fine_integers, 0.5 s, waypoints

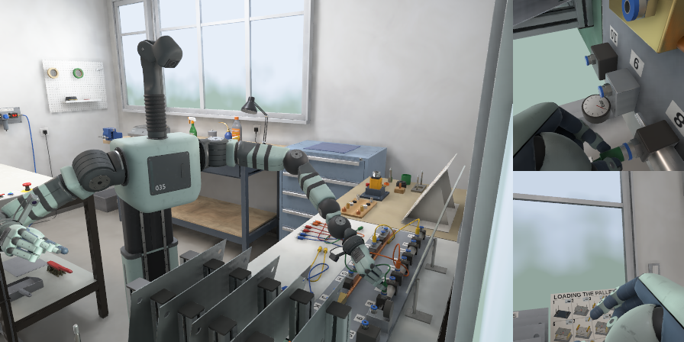R 446 -389 320, 57 72 -41, 81 -38 46, 17, tips 13 19 105, 13 60 105, 5 37 62, -8 34 55. L 709 330 82, 66 40 -63, -58 81 -9, 1, tips 14 -30 104, 13 -50 105, 6 -38 53, -9 -37 47. Base. Camera 1168 -483 632, -75 61 -25, 63 78 -1
44634,-38858,32024,-18704,-16222,-15804,1674,1268,1876,10489,1265,5950,10535,507,3669,6209,-812,3396,5527,70880,32977,8202,-7345,21441,2333,107,1430,-3008,10369,1317,-4962,10488,575,-3788,5305,-879,-3652,4680,0,0,0

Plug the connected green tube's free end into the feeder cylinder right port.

44821,-38756,31979,-18717,-16224,-15778,1663,1240,1915,10445,1266,5952,10515,513,3604,6191,-814,3415,5449,70918,33012,8124,-7343,21575,2401,0,1485,-3099,10321,1316,-4868,10440,573,-3791,5322,-876,-3607,4718,-3,-6,-2
